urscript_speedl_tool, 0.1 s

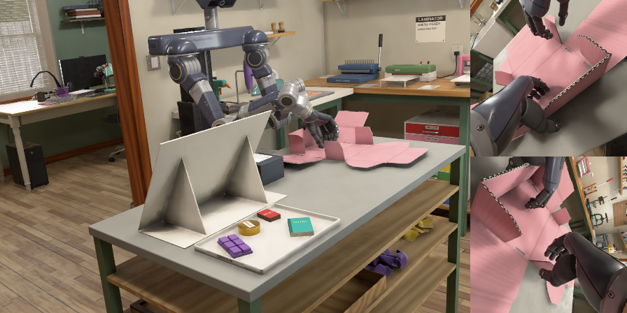R 293 472 1769, 29 91 -28, 69 0 72, 28, tips 15 24 124, 21 67 125, 4 66 125, -13 69 121, -28 69 109. L 269 513 1966, -9 99 8, -68 -12 72, 71, tips 16 -7 124, 20 -94 125, 4 -92 125, -13 -87 122, -28 -89 109. Base. Camera 1385, -2 27 96, 100 9 0

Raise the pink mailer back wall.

speedl(in_tool([0.000, 0.000, 0.000, 0.00, 0.00, 0.00]), a=5) # right
rq_move(177) # right
set_thumb([0.000, 0.000, 0.000]) # right
set_index([0.001, -0.015, 0.004]) # right
set_middle([0.000, 0.000, 0.000]) # right
set_ring([0.000, 0.000, 0.000]) # right
set_little([0.000, 0.000, 0.000]) # right
speedl(in_tool([0.000, 0.000, 0.000, 0.00, 0.00, 0.00]), a=5) # left
rq_move(73) # left
set_thumb([0.000, 0.000, 0.000]) # left
set_index([0.000, 0.000, 0.000]) # left
set_middle([0.000, 0.000, 0.000]) # left
set_ring([0.000, 0.000, 0.000]) # left
set_little([0.000, 0.000, 0.000]) # left
set_base([0.000, 0.000, 0.00])
